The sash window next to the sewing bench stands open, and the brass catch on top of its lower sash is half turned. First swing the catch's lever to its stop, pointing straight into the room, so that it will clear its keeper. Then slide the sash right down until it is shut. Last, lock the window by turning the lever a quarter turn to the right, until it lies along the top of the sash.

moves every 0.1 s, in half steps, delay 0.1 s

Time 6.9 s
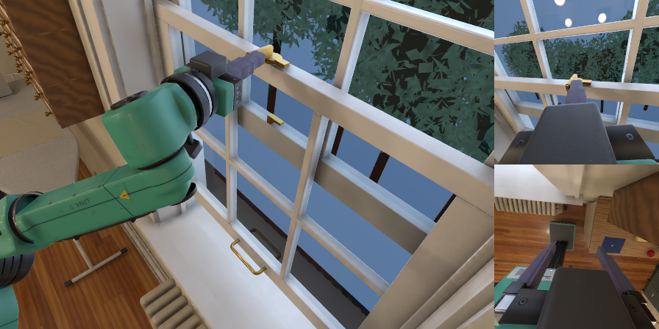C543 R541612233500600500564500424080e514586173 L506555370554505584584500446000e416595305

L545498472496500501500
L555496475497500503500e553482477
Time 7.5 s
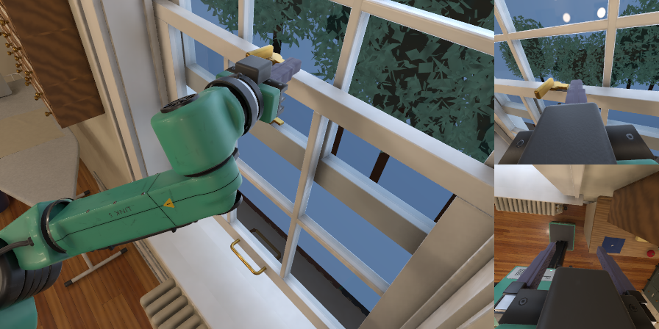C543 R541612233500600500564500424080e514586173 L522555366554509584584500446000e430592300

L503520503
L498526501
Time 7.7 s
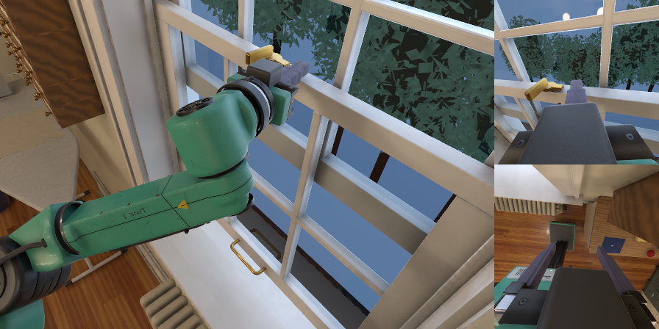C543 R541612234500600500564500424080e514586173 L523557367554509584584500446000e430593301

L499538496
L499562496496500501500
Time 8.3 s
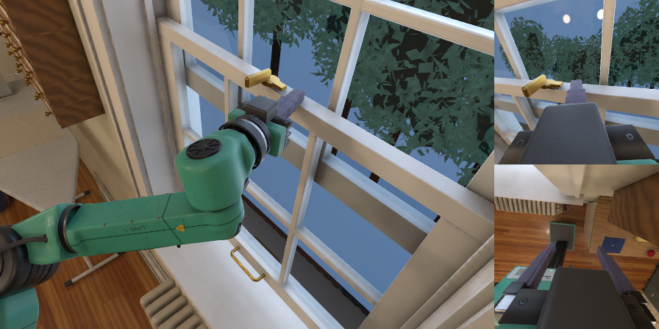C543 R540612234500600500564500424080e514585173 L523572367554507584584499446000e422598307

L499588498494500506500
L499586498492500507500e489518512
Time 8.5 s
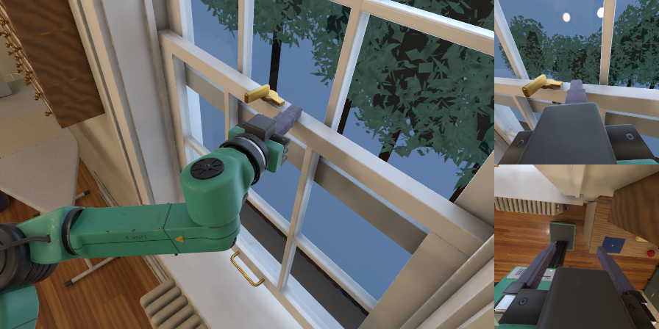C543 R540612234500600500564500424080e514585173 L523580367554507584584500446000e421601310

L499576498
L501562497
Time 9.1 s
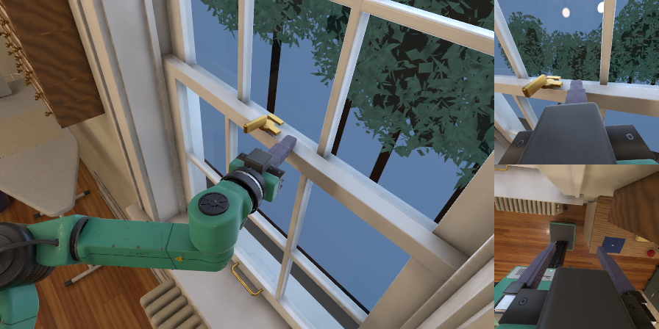C543 R540612233500600500564500424080e514586173 L523594367553509584584500446000e419605312

L501528497
hold
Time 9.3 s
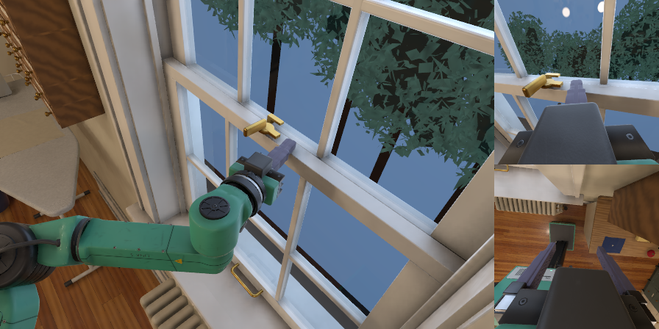C543 R540612234500600500564500424080e514586173 L523596367553509584584500446000e419605312

hold
hold
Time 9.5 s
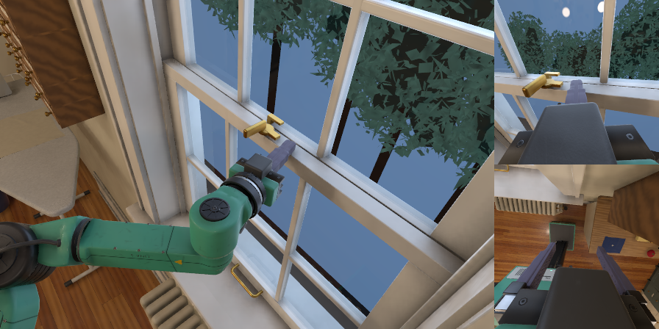C543 R540612233500600500564500424080e514586173 L523596367553509584584500446000e419605312

L495500498
L488480496
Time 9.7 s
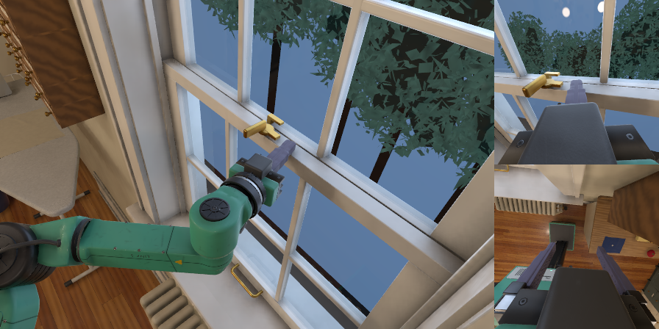C543 R540612234500600500564500424080e514586173 L523596367553510584584500446000e419605312

L472452499e483482489
L454438503e473482490
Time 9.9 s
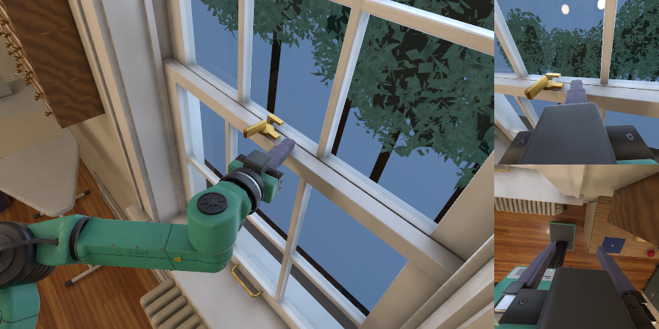C543 R541612234500600500564500424080e514586173 L521591367553512584584500446000e417604311

L431452515e457498498
L417476529
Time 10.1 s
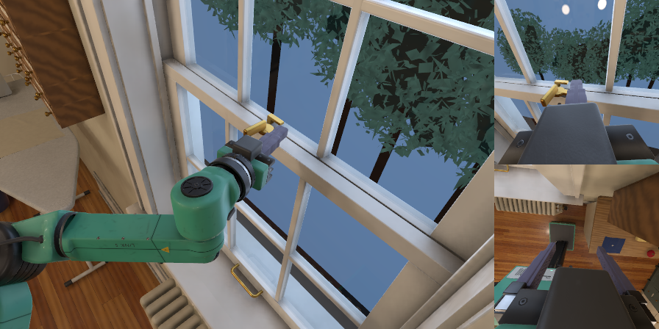C543 R541612233500600500564500424080e514586173 L514586369553512584584500446000e412603311

L416494538
L425504539e450542515
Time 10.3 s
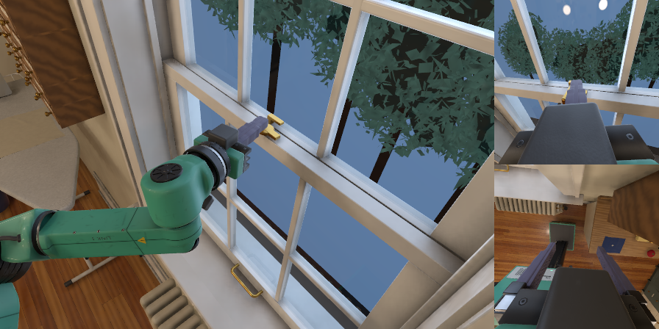C543 R540612233500600500564500424080e514586173 L505585372554512584584500446000e405607312

L446518527
L468530511
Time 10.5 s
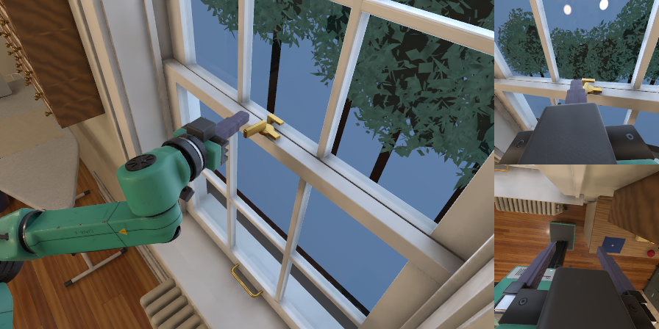C543 R540612234500600500564500424080e514585173 L499587376554512584584500446000e401611314

L494528494
L513522483
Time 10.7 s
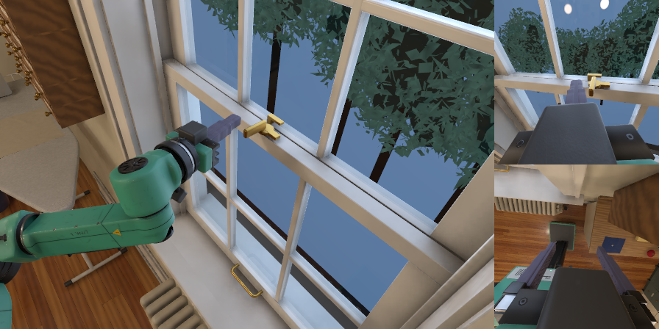C543 R540612234500600500564500424080e514585173 L497590376554512584584500446000e399614314

L523512475
L528504471
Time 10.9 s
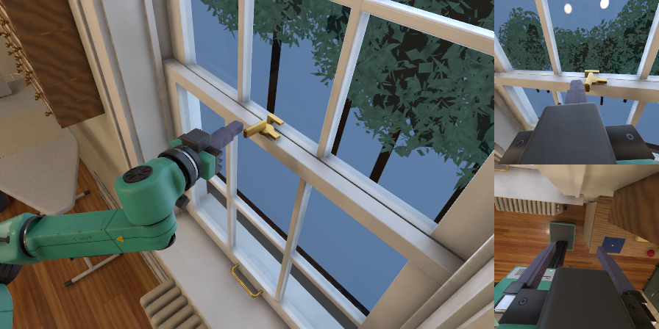C543 R540612234500600500564500424080e514585173 L500592374553512584584500446000e400613314

L533500474
L540500480
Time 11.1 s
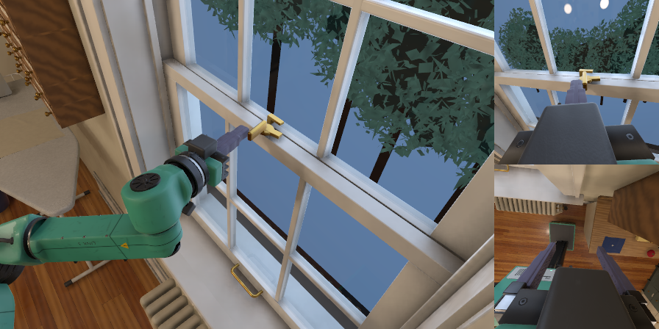C543 R540612234500600500564500424080e514585173 L503592371553512584584500446000e402612314

L542500487
L540500494
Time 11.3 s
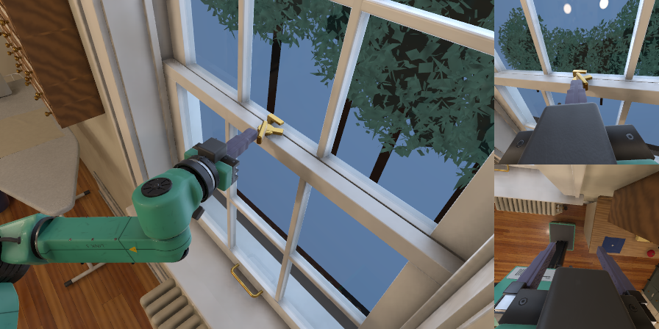C543 R540612234500600500564500424080e514585173 L508592370553512584584500446000e406610314

L532500501
L525500506e523488494
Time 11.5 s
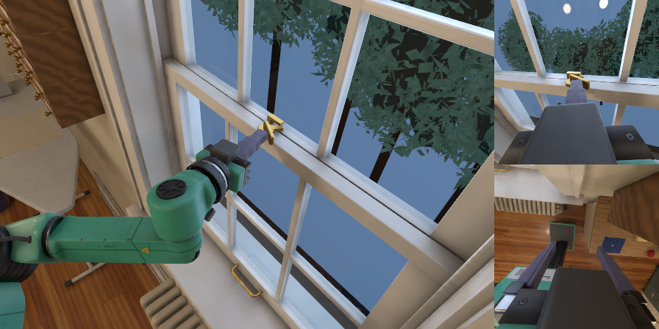C543 R541612234500600500564500424080e514585173 L512592370553512584585500447000e410609314

L519500506
L513498506
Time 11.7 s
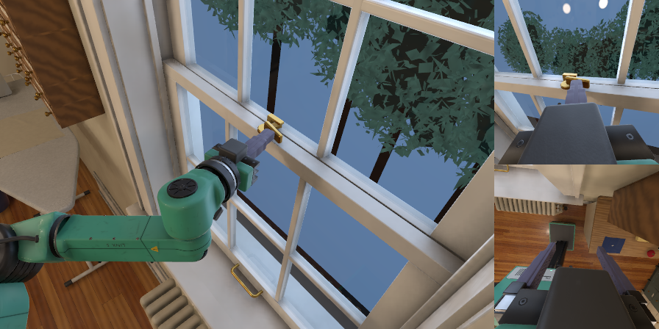C543 R541612234500600500564500424080e514586173 L514592371553512584584500447000e412608313

hold
hold
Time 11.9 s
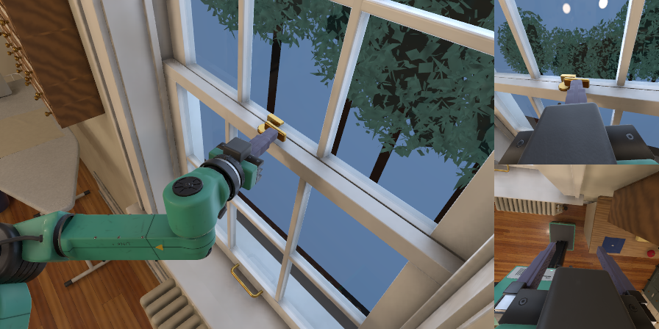C543 R540612234500600500564500424080e514586173 L515592372553512584584500446000e413608313

L500498500
hold
L499498496
L490496484
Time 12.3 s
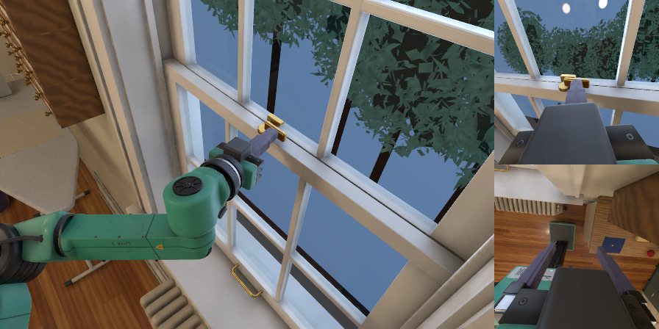C543 R540612234500600500564500424080e514586173 L515592371553512584584500446000e412608313

L480492467500500500540
L467490448500500500540
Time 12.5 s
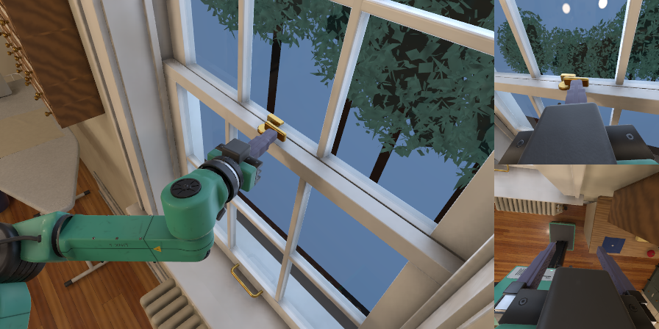C543 R541612234500600500564500424080e514586173 L513592369553512584584500446000e410608313

L456488435500500500540
L455488433500500500540e466498495
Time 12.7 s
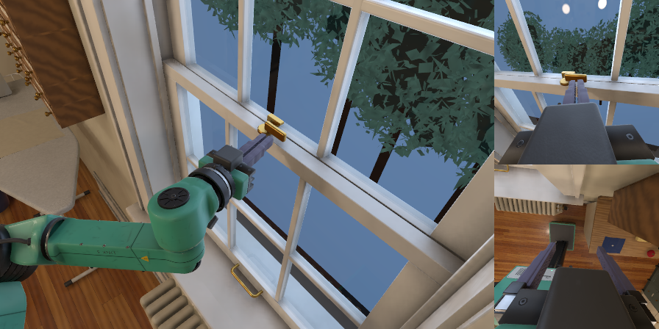C543 R541612234500600500564500424080e514586173 L509591362554512584584500446034e406609313

L459488438500500500540e472494493
L471492453498498501537
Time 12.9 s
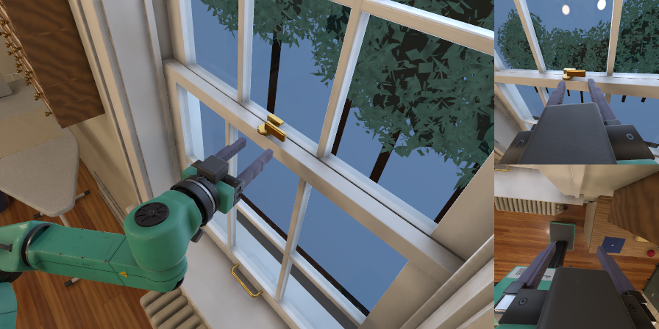C543 R540612233500600500564500424080e514585173 L504590355554511583584500446073e403608313

L483496470
L493498486
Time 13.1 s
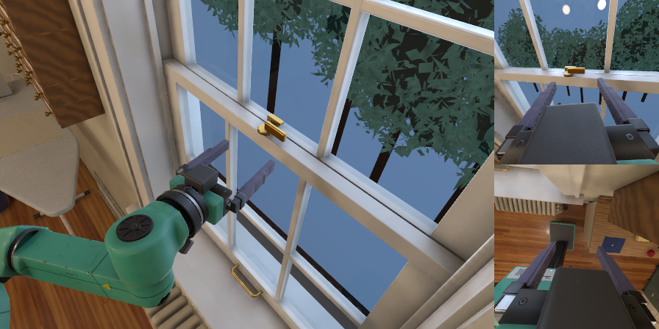C543 R540612234500600500564500424080e514585173 L502589352553512584584500446080e402608312

L496498495500500500500
L497498497
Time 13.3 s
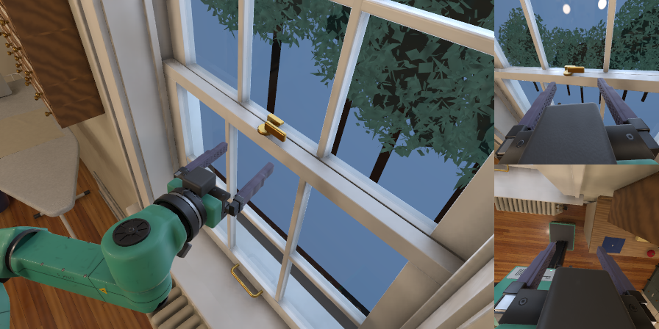C543 R541612234500600500564500424080e514585173 L502589351553512584584500446080e402608312

hold
hold
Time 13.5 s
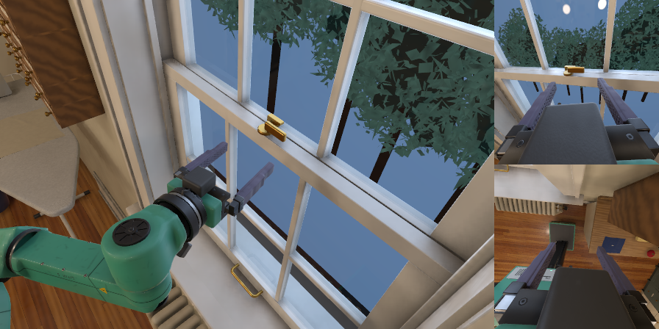C543 R541612234500600500564500424080e514585173 L502589351553512584584500446080e401608312

hold
hold
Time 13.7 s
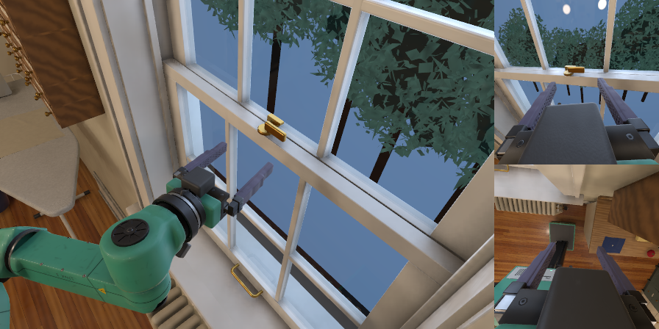C543 R540612234500600500564500424080e514585173 L502589351553512584584500446080e402608312

L499498496
L499498496
hold
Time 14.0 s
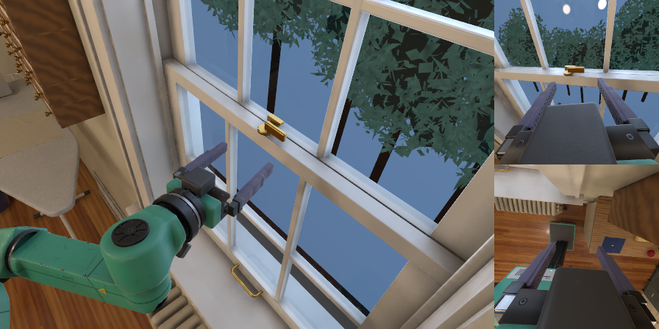C543 R541612234500600500564500424080e514585173 L502589351553512584584500446080e402608312

hold
hold
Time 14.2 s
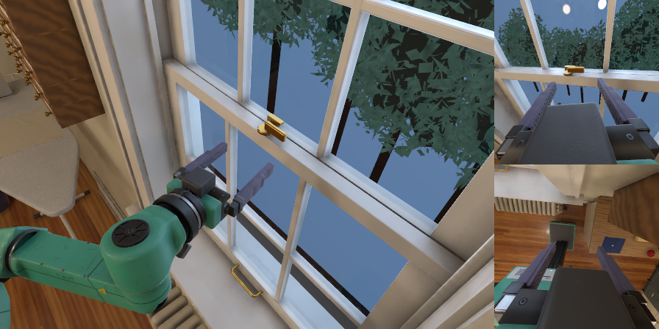C543 R541612234500600500564500424080e514585173 L502589351553512584584500446080e402608312

hold
hold
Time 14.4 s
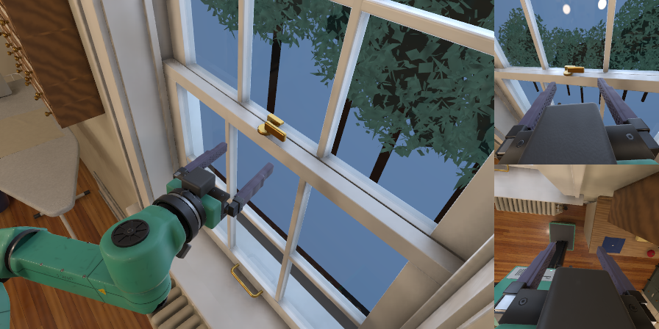C543 R540612234500600500564500424080e514585173 L502589351553512584584500446080e402608312

hold
hold
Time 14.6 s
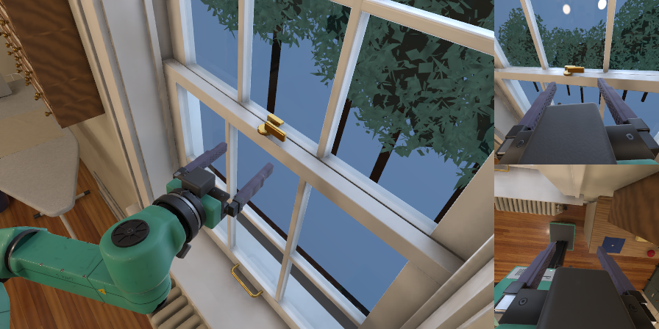C543 R540612234500600500564500424080e514585173 L502589351553512584584500446080e402608312

hold
hold
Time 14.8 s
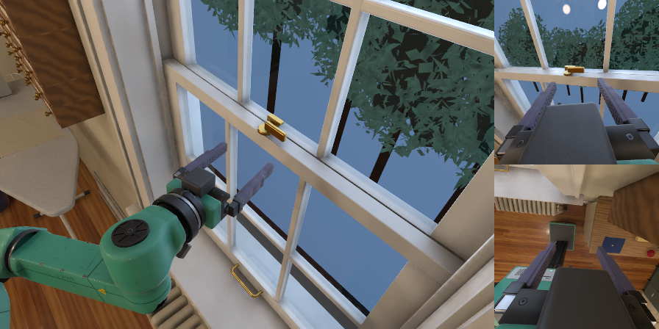C543 R540612234500600500564500424080e514585173 L502589351553512584584500446080e402608312

done
